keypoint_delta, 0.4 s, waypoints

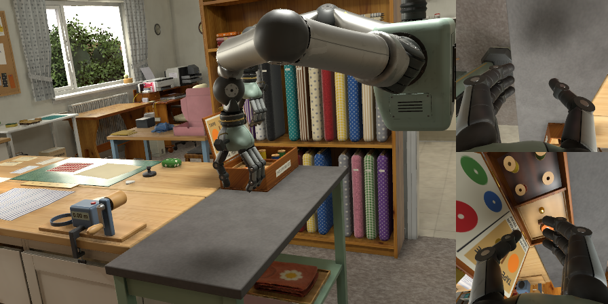R 52 301 1731, -6 100 2, 72 6 -69, 35, tips 0 -27 145, 23 26 147, 0 26 147, -23 26 147. L -6 348 1128, 2 100 -1, -87 2 50, 59, tips 0 39 145, 23 -37 147, 0 -38 147, -23 -38 147. Base. Camera 526, -2 23 97, 100 10 0

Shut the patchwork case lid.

R461428533450479520466505533t500499500i500500500m500500500r500501500 L500500501495500502503500497t500500500i500500500m500500500r500500500 B500500500
